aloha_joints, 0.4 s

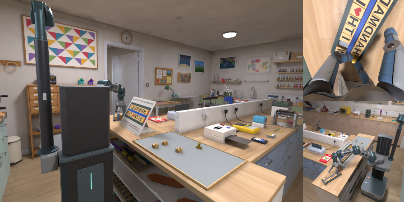R joints 30 23 48 60 0 72 78, 503 -489 59, 0 0 -100, -67 -75 0, 12, tips 0 -14 158, 111 0 148, 0 16 158, -112 0 148. Torso joints 575. Base. Camera -937 173 417, 80 -59 -13, -59 -81 3
[0.532, 0.399, 0.845, 1.039, 0.008, 1.256, 1.363, 0.07, 0.000, -0.014, 0.158, 0.111, 0.000, 0.148, 0.000, 0.016, 0.158, -0.112, 0.000, 0.148, 0.575, 0.000, 0.000, 0.000]

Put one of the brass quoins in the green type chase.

[0.529, 0.405, 0.856, 1.052, 0.007, 1.232, 1.360, 0.00, 0.000, -0.010, 0.156, 0.111, 0.000, 0.148, 0.000, 0.009, 0.155, -0.112, 0.000, 0.148, 0.575, 0.000, 0.000, 0.000]
